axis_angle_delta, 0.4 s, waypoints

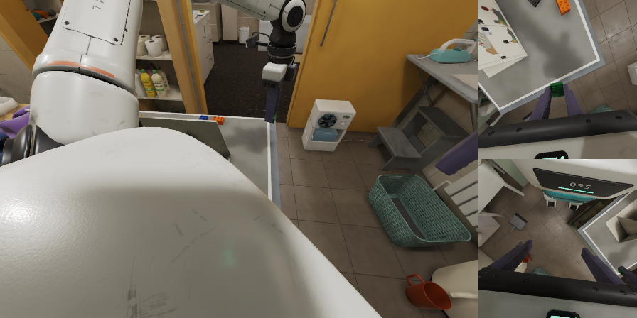R 304 -31 392, 0 0 -100, 1 100 0, 128. L 484 398 155, 0 -1 -100, 87 49 -1, 30. Base. Head 54 49. Camera 116 64 490, 38 54 -75, 81 -58 0

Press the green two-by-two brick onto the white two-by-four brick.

right position: 0.0 0.0 0.0
left position: -2.5 5.0 1.2; rotation: 0.02 -0.03 1.00 11.4; gripper: 0.0
base: 0.0 0.0 0.0
head: -0.1 0.0
